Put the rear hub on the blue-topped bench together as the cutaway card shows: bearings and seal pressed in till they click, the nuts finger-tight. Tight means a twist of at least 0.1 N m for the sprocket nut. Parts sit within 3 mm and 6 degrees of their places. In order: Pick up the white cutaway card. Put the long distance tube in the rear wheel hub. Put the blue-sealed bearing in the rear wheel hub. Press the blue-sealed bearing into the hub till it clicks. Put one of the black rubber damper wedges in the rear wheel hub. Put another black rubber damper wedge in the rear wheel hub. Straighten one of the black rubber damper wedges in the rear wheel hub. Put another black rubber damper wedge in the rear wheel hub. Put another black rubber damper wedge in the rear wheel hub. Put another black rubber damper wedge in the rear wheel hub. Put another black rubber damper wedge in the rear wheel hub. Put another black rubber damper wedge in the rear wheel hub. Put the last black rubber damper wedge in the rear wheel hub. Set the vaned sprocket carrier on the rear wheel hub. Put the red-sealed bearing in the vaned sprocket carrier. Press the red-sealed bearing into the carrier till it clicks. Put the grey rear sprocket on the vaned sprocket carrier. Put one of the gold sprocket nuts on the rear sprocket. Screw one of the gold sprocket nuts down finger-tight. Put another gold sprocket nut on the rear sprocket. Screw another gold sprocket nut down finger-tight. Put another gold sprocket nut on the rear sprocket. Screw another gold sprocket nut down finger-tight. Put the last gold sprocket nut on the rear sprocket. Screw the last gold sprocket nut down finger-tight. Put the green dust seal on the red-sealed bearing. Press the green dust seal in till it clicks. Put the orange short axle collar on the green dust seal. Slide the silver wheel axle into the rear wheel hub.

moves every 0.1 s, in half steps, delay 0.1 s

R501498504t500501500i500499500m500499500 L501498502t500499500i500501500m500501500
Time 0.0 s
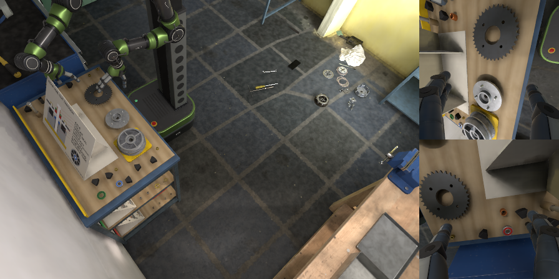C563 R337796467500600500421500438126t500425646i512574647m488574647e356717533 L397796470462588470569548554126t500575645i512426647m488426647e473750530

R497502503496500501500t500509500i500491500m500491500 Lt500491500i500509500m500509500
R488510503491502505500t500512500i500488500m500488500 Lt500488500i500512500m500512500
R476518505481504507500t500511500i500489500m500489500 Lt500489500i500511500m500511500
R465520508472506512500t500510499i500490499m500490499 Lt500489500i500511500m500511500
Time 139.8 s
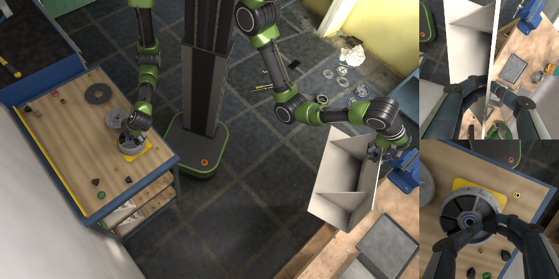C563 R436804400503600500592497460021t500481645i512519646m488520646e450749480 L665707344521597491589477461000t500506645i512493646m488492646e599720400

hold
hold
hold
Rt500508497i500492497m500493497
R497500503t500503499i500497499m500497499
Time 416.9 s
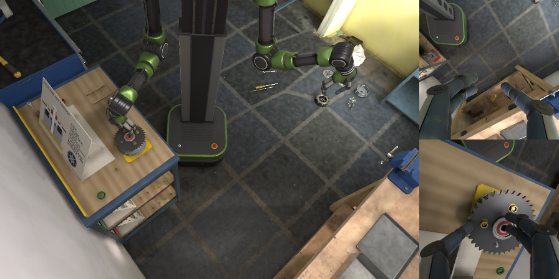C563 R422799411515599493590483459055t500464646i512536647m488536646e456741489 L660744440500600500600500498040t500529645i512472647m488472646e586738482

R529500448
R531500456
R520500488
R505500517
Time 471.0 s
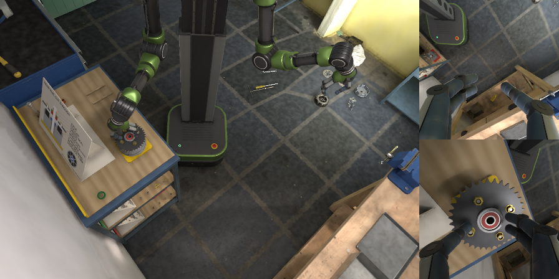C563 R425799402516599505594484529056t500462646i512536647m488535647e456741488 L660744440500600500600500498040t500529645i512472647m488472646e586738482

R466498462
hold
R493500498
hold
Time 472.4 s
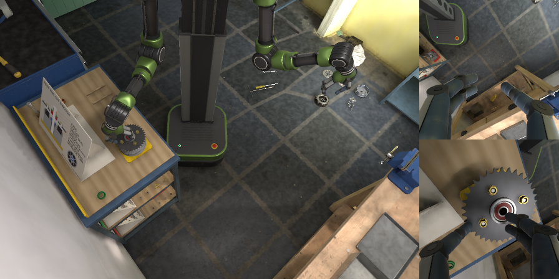C563 R421799397516599505594483529055t500463646i512536647m488535647e454740481 L660744440500600500600500498040t500529645i512472647m488472646e586738482

Ri500516500
Rt500514500i500519499m500488500
Ri500519497m500492500
Rt500506499i500519496
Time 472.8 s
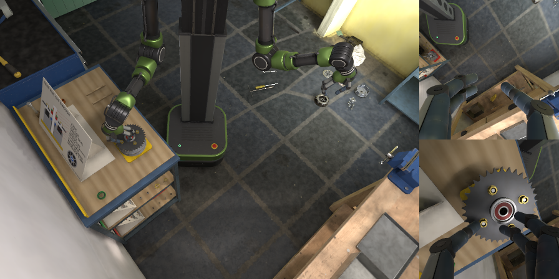C563 R421799396516599505594483529045t500477646i512554647m488523647e454740481 L660744440500600500600500498040t500529645i512472647m488472646e586738482

Rt500508498i500519495
Rt500509498i500517494
Rt500508497i500514495
Rt500505498i500510496
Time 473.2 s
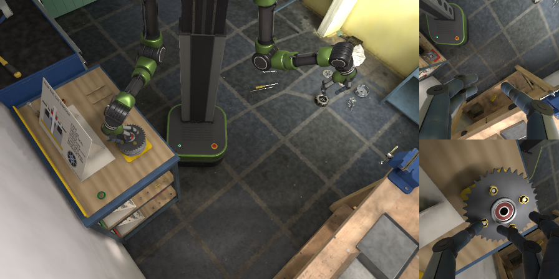C563 R420799396516599505594483529048t500483645i512576641m488520647e454740481 L660744440500600500600500498040t500529645i512472647m488472646e586738482

Rt500499500i500507498
Rt500495501i500506498
Rt500491503i500505499
Rt500487503i500505498
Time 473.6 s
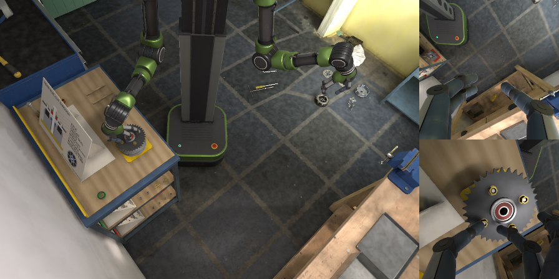C563 R421799396516599505594483529054t500482644i512587638m488520647e454740481 L660744440500600500600500498040t500529645i512472647m488472646e586738482

R501500502t500486504i500505498
R499496502499504504500t500490502i500506497
R497488503498506507500t500502500i500505498
R493486504497512513500t500508498i500505497
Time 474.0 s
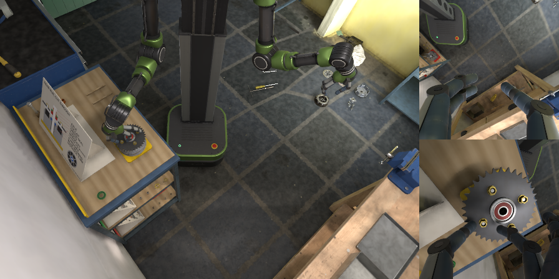C563 R421798396515599504595485528070t500469648i512592635m488520647e454740482 L660744440500600500600500498040t500529645i512472647m488472646e586738482

R489488505497514518500t500509498i500505497
R490494507497514518500t500506499i500505497
R491500507496512514500t500503499i500505497
R495506504i500504497
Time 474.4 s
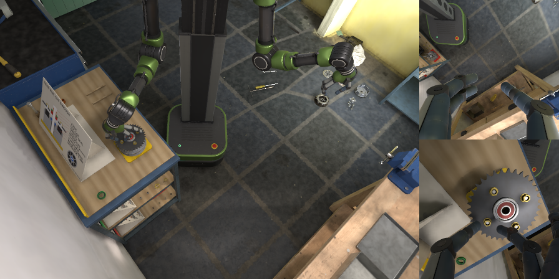C563 R419797397505600501598495520064t500478646i512600631m488520647e455740484 L660744440500600500600500498040t500529645i512472647m488472646e586738482

R499508502i500504497
R499512502t500501500
R499514502
R499514502
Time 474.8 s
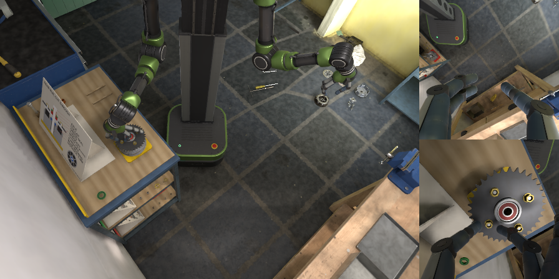C563 R419799397503600501598497519065t500479646i512604628m488520647e455741484 L660744440500600500600500498040t500529645i512472647m488472646e586738482

R498510501
hold
R499502502
hold
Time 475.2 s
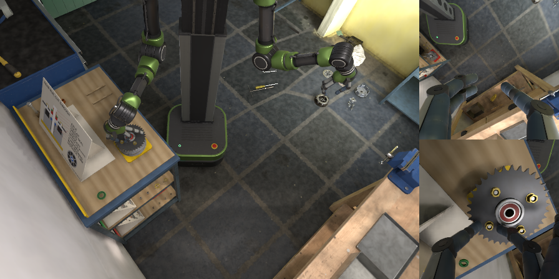C563 R419800397503600500598497519065t500480646i512604628m488519647e455740484 L660744440500600500600500498040t500529645i512472647m488472646e586738482

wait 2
Rt500509500
Rt500520494
Rt500521492m500488498
Rt500521490m500483494
Rt500521487m500485494
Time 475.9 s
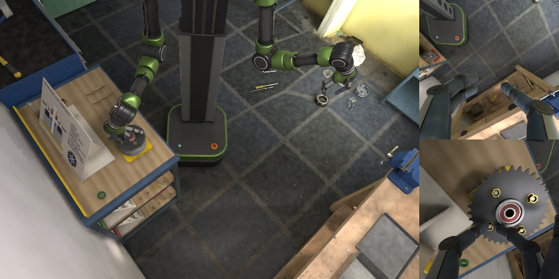C563 R418800397503600501598497519047t500495641i512604628m488515646e455740484 L660744440500600500600500498040t500529645i512472647m488472646e586738482

Rt500521485
Rt500521484
R504502501t500521484
Rt500521484
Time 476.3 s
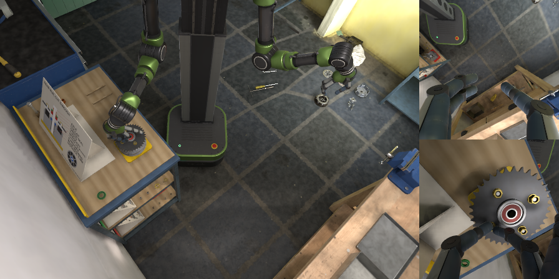C563 R418800397503600500598497518044t500498640i512604628m488514644e455740484 L660744440500600500600500498040t500529645i512472647m488472646e586738482

hold
Rt500521484
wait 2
R506502500500514500500
R509504502500526500500
R509504502500536500500
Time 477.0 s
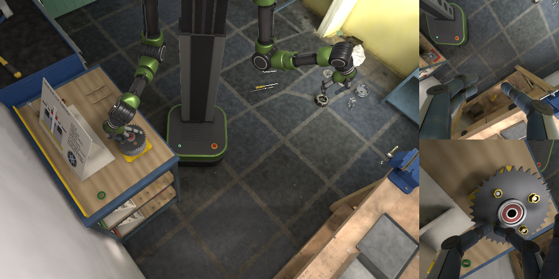C563 R418800397503600500599497511043t500499639i512604628m488515644e455740483 L660744440500600500600500498040t500529645i512472647m488472646e586738482

R508504500502538499500
R508504500502540499500
R508504500500538500500
R508504500500526500500
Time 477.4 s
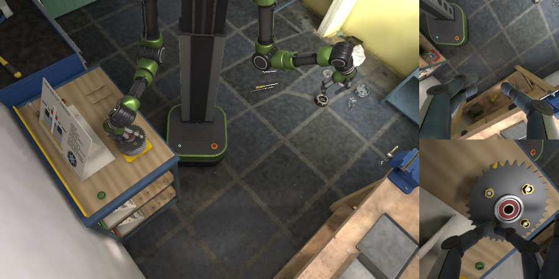C563 R418800398503600500600497491043t500499639i512604628m488515644e454740480 L660744440500600500600500498040t500529645i512472647m488472646e586738482

hold
hold
hold
R508504498500514500500
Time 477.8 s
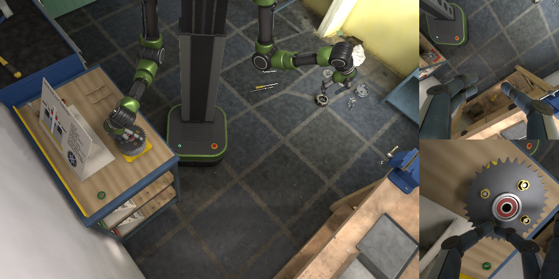C563 R418800398503600500598497482043t500499639i512604628m488515644e454740478 L660744440500600500600500498040t500529645i512472647m488472646e586738482

R508504498500526500500
R508504498500524500500
hold
hold
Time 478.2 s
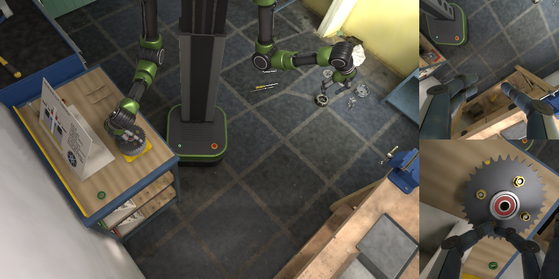C563 R418800398503600499595497470043t500499639i512604628m488515644e454740477 L660744440500600500600500498040t500529645i512472647m488472646e586738482

hold
R508504498499514498500
R508504498499524498500
R508504498500524500500
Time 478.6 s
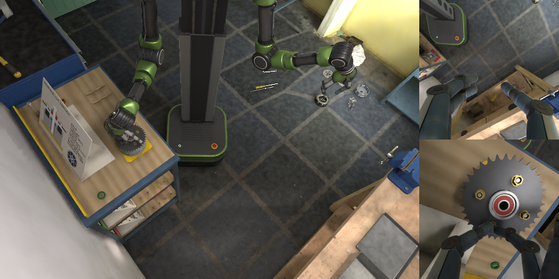C563 R418800398503600499594497466043t500499639i512604628m488515644e454739476 L660744440500600500600500498040t500529645i512472647m488472646e586738482

hold
hold
hold
R508504498501512498500
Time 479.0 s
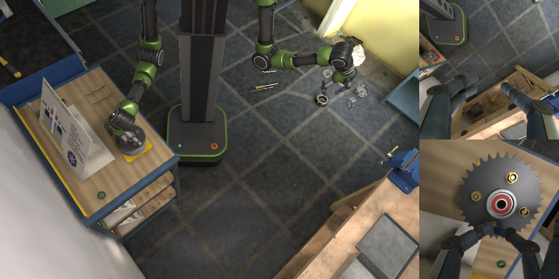C563 R419800398503600498591497459043t500499639i512604628m488515644e453739475 L660744440500600500600500498040t500529645i512472647m488472646e586738482

R508504498501524498500
R508504498500524500500
hold
R505504496500504500500
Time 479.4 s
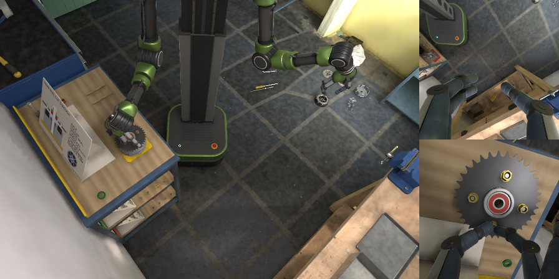C563 R419800398503600498586497449043t500499639i512604628m488515644e453739473 L660744440500600500600500498040t500529645i512472647m488472646e586738482

hold
hold
R505504496500514500500
R507504496500524500500
R507504496502522499500
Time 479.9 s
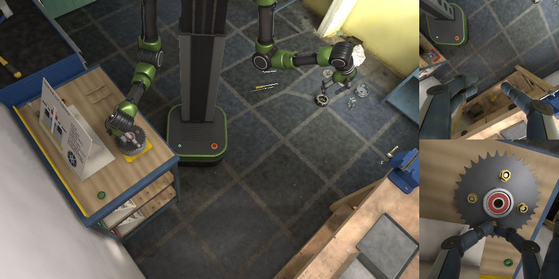C563 R419800398503600498584497446043t500499639i512604628m488515644e453739473 L660744440500600500600500498040t500529645i512472647m488472646e586738482

R505504496502512499500
hold
hold
R505504496499510498500
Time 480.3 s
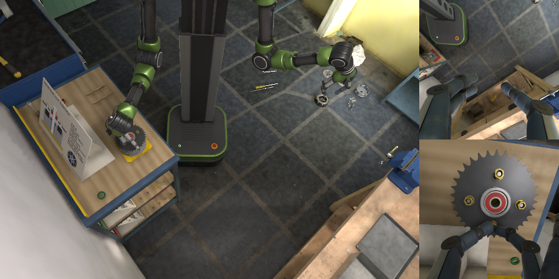C563 R419800397502600498579497438043t500499639i512604628m488515644e452738471 L660744440500600500600500498040t500529645i512472647m488472646e586738482

R505504496499518498500
R505504496499524498500
R505504496500524500500
hold
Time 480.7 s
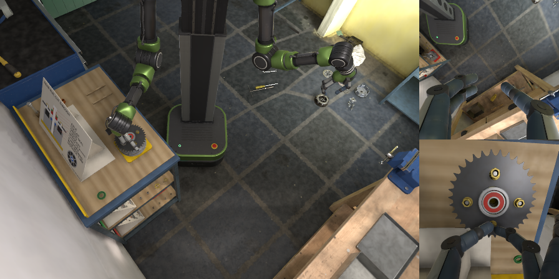C563 R419800397503600497572496431044t500499639i512604628m488515644e452738470 L660744440500600500600500498040t500529645i512472647m488472646e586738482

R505504496502508499500
hold
hold
hold
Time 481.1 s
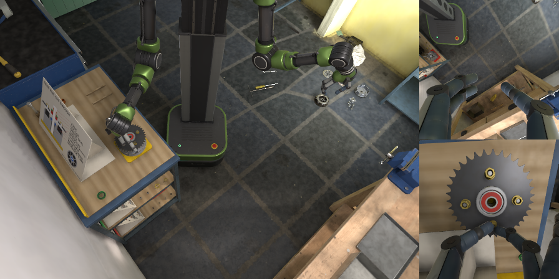C563 R419800397502600498568497427044t500499639i512604628m488515644e451738469 L660744440500600500600500498040t500529645i512472647m488472646e586738482

Rt500480508m500510500
Rt500480506m500509499
Rt500478507m500508498
Rt500480503m500506500
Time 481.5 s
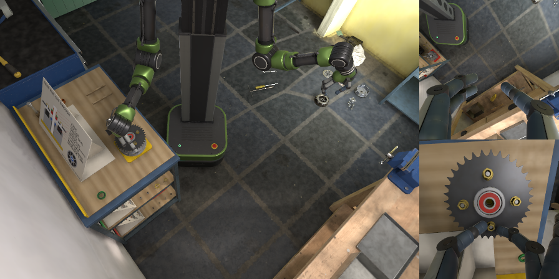C563 R420801397503600498568497427064t500482645i512604628m488522643e451738468 L660744440500600500600500499040t500529645i512472647m488472646e586738482

Rt500482501m500501502
Rt500484499m500499503
Rt500492499m500497502
Rt500502499
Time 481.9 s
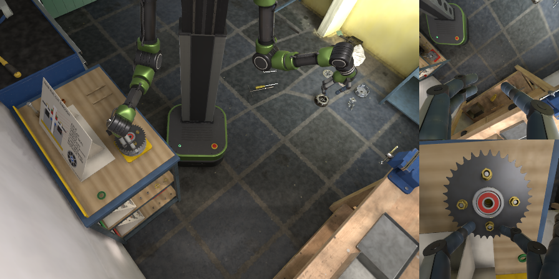C563 R420801397502600498568497427081t500465646i512604628m488524645e451738468 L660744440500600500600500499040t500529645i512472647m488472646e586738482

Rt500508500m500498501
Rt500511500
Rt500507500
hold
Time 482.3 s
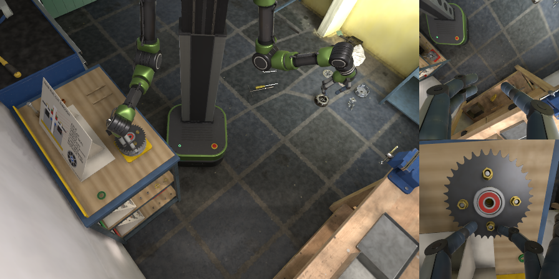C563 R420801397502600498568497427073t500472645i512604628m488521646e451738469 L660744440500600500600500498040t500529645i512472647m488472646e586738482

hold
hold
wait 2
R500498500498480501500
R500496500498458501500
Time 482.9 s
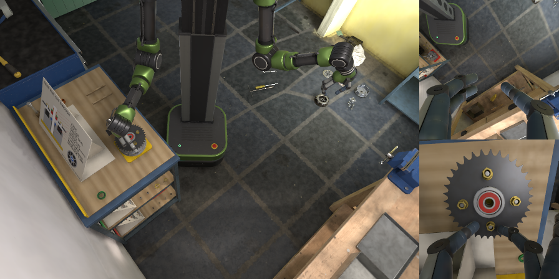C563 R420801397503600498570497429071t500474645i512604628m488521646e452738469 L660744440500600500600500498040t500529645i512472647m488472646e586738482

R500496500498440501500
R499496502500436500500
R497498503500434500500
R495500504500438500500
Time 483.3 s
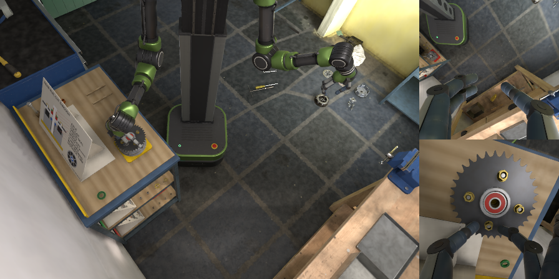C563 R420800397503600499591496460071t500474645i512604628m488521646e453739474 L660744440500600500600500498040t500529645i512472647m488472646e586738482

R497502503498458501500
R499502502498480501500
hold
hold
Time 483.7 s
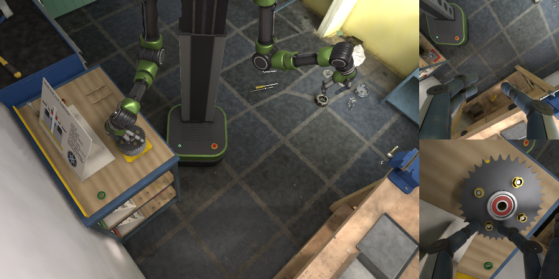C563 R420800397503600499597496477071t500474645i512604628m488521646e454740477 L660744440500600500600500498040t500529645i512472647m488472646e586738482

hold
Rt500513500m500487497
Rt500520495m500483493
Rt500520494m500483493
Rt500520492m500484492
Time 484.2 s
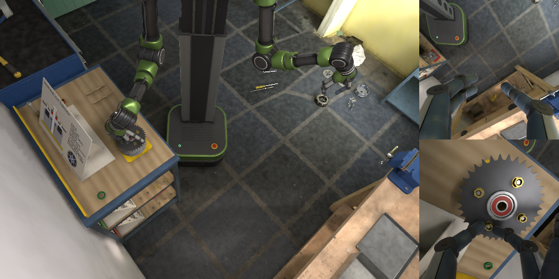C563 R420800397503600499597497477050t500489643i512604628m488509642e454740477 L660744440500600500600500498040t500529645i512472647m488472646e586738482

Rt500519491m500484491
Rt500519491
hold
hold
Rm500482490
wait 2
R502504501500512500500
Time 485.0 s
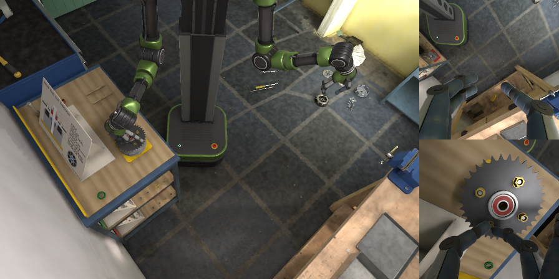C563 R419800397503600499597497477046t500494642i512604628m488511643e454740477 L660744440500600500600500498040t500529645i512472647m488472646e586738482

R504504501500526500500
R504504501499536498500
R504504501499540498500
R504506499499540498500
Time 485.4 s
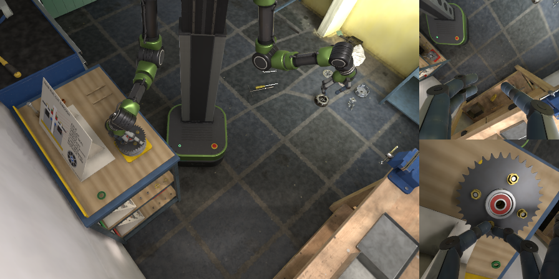C563 R419800397503600498591496460045t500495642i512604628m488511643e453739475 L660744440500600500600500498040t500529645i512472647m488472646e586738482

R504504499502538499500
R504506499502526499500
hold
hold
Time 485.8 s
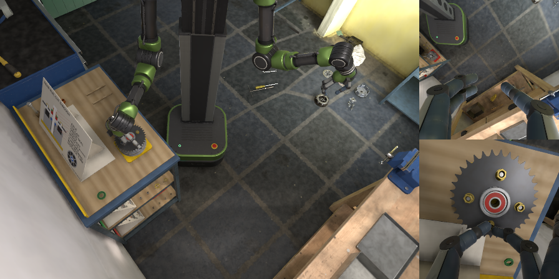C563 R420800397502600498583497444045t500495642i512604628m488511643e453738472 L660744440500600500600500498040t500529645i512472647m488472646e586738482

hold
R502506501499514498500
R504506499499526498500
R504506499499524498500
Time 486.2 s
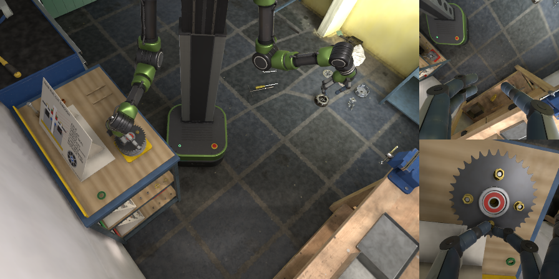C563 R420800397502600498581497441045t500495642i512604628m488511643e452738471 L660744440500600500600500498040t500529645i512472647m488472646e586738482

hold
hold
hold
R502506501500512500500
R504506499500522500500
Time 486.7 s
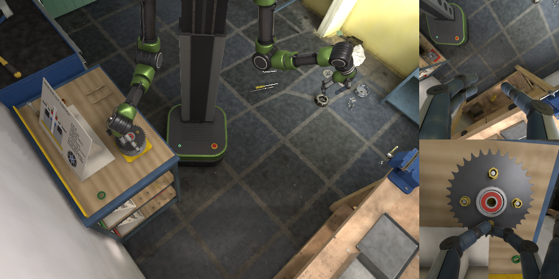C563 R420800396502600497575496434045t500495642i512604628m488511643e452738470 L660744440500600500600500498040t500529645i512472647m488472646e586738482

R504506499500522500500
hold
hold
hold
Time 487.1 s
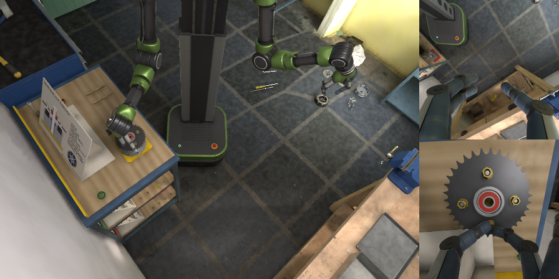C563 R420800396501600497568497427046t500495642i512604628m488511643e452738469 L660744440500600500600500498040t500529645i512472647m488472646e586738482

Rt500496502m500501498
Rt500482504m500508498
Rt500481504
R501506502499500498500t500480504m500510499
